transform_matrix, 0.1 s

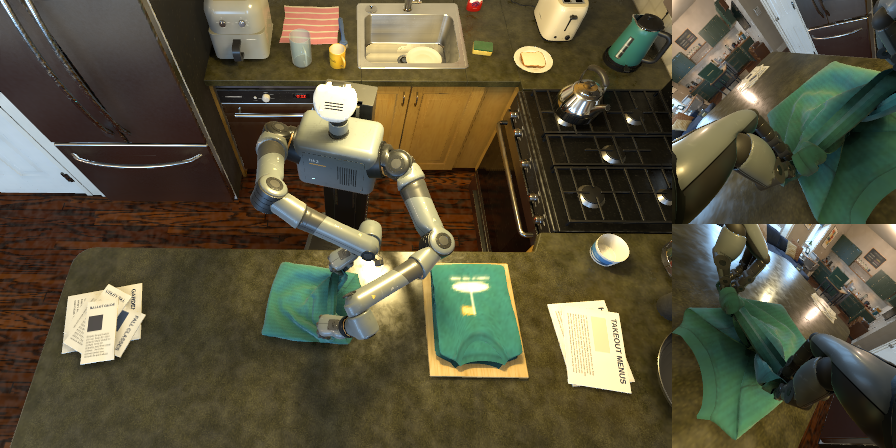R 414 95 101, -1 -1 -100, 58 -81 1, 0, tips 15 35 124, 24 49 124, 6 49 126, -14 43 57. L 619 107 104, 1 0 -100, -8 100 0, 1, tips 16 -32 124, 24 -49 124, 6 -50 126, -13 -48 121. Base. Camera 907 213 1459, -44 -12 -89, -24 97 -1
right matrix: 0.814 0.581 -0.006 0.414 0.581 -0.814 -0.011 0.095 -0.011 0.005 -1.000 0.101; gripper: 0.000; thumb: 0.015 0.035 0.124; index: 0.024 0.049 0.124; middle: 0.006 0.049 0.126; ring: -0.014 0.043 0.057
left matrix: -0.997 -0.075 0.006 0.619 -0.075 0.997 -0.003 0.107 -0.006 -0.003 -1.000 0.104; gripper: 0.001; thumb: 0.016 -0.032 0.124; index: 0.024 -0.049 0.124; middle: 0.006 -0.050 0.126; ring: -0.013 -0.048 0.121
base: 0.000 0.000 0.000

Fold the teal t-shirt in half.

right matrix: 0.816 0.578 -0.006 0.412 0.578 -0.816 -0.010 0.106 -0.011 0.005 -1.000 0.084; thumb: 0.023 0.079 0.101; index: 0.022 0.027 0.113; middle: 0.006 0.028 0.112; ring: -0.013 0.043 0.057
left matrix: -0.997 -0.074 0.006 0.618 -0.074 0.997 -0.002 0.117 -0.006 -0.002 -1.000 0.086; gripper: 0.000; thumb: 0.023 -0.075 0.102; index: 0.022 -0.025 0.111; middle: 0.006 -0.036 0.117; ring: -0.013 -0.047 0.121
